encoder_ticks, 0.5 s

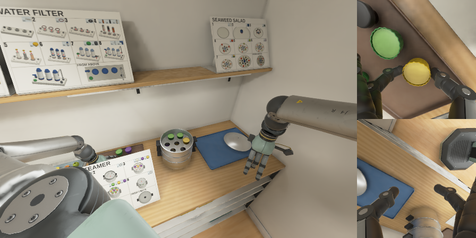R joints 114 2 -127 71 -63 34 -23, 618 -33 281, 0 0 -100, -100 -5 0, 62, tips 0 -41 145, 23 100 132, 0 39 146, -23 100 132. L joints 92 112 -130 87 -42 4 72, 209 700 36, 17 2 -98, -98 -9 -17, 43, tips 0 32 144, 23 -95 136, 0 -29 146, -23 -95 136. Torso joints 885. Base. Head 36 35. Camera 125 55 768, 66 47 -58, 58 -81 0
3347,2070,608,2854,1329,2438,1782,62,0,-41,145,23,100,132,0,39,146,-23,100,132,3090,3317,572,3043,1570,2094,2871,43,0,32,144,23,-95,136,0,-29,146,-23,-95,136,885,0,0,2048,2453,2451

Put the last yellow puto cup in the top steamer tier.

3347,2070,608,2855,1329,2438,1782,62,0,-41,145,23,102,129,0,39,146,-23,102,129,3077,3330,611,3058,1542,2090,2868,28,0,27,144,23,-94,136,0,-23,145,-23,-87,140,885,0,0,2048,2452,2452
